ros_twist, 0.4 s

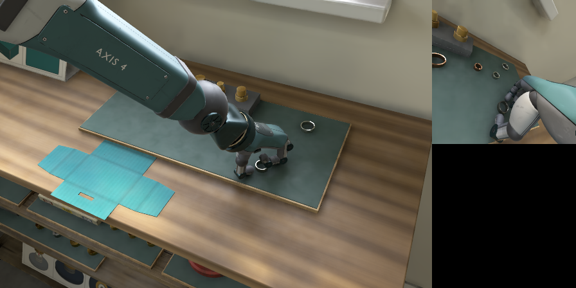R 599 -260 9, 0 0 -100, 89 -45 0, 21, tips 17 21 107, 17 72 108, 7 43 74. Camera 170 -525 584, 53 46 -71, 62 -79 -5

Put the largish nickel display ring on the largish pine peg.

twist: {linear: {x: 0.000, y: 0.000, z: -0.005}, angular: {x: 0.00, y: 0.00, z: 0.00}}
gripper: {position: 0.014}
thumb: {thumb_x: 0.001, thumb_y: 0.013, thumb_z: 0.001}
index: {index_x: 0.000, index_y: -0.015, index_z: 0.000}
middle: {middle_x: 0.000, middle_y: 0.000, middle_z: 0.000}
